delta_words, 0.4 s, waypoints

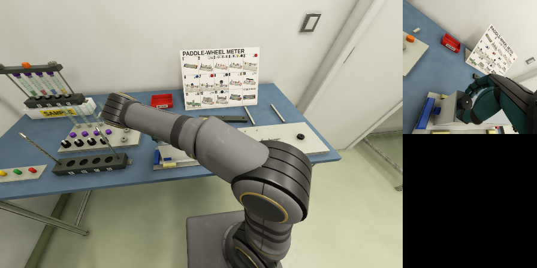R -144 389 358, 0 100 0, 38 0 93, 35, tips 12 15 104, 20 63 105, 6 63 105. Base. Head -7 47. Camera 529, 0 73 68, 100 0 0

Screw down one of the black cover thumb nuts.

R near 1 ccw 57 open 1t501500500i500501500m500502500 B500500500
